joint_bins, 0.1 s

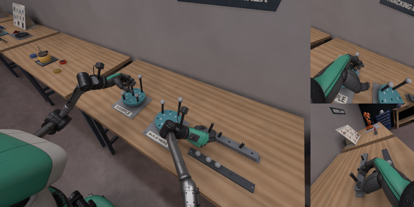R joints 113 45 -96 94 -153 97 -14, 719 -314 76, 85 -14 -51, -16 -99 0, 23, tips 15 28 124, 24 66 125, 7 66 125, -10 40 66, -22 39 59. L joints 81 31 -30 109 39 -85 94, 657 93 199, 42 -70 -58, -85 -52 1, 52, tips 15 -14 125, 21 -80 126, 4 -81 125, -12 -81 122, -27 -83 109. Torso joints 112. Base. Camera 273 -346 652, 56 43 -71, 59 -81 -3

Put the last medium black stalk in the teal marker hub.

129 124 121 120 130 122 131 60 128 128 128 128 128 128 128 128 128 128 128 128 128 128 128 126 128 128 128 128 129 128 137 128 128 128 128 128 128 128 128 128 128 128 128 128 128 128 129 128 128 128
